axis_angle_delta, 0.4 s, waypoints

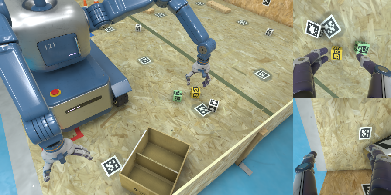R 558 -161 230, 0 0 -100, 0 100 0, 126, tips 0 -75 146, 12 74 147, -12 74 147. L 449 595 158, 0 -1 -100, -60 -80 0, 71, tips 0 45 146, 12 -43 147, -12 -43 147. Camera 946 -107 881, -56 40 -72, 57 82 1

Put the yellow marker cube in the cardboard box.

left position: -2.2 4.6 -5.0; rotation: 0.06 -0.05 -1.00 1.4; gripper: 7.3; thumb: 0.0 0.0 0.0; index: 0.0 -0.1 0.0; middle: 0.0 -0.1 0.0
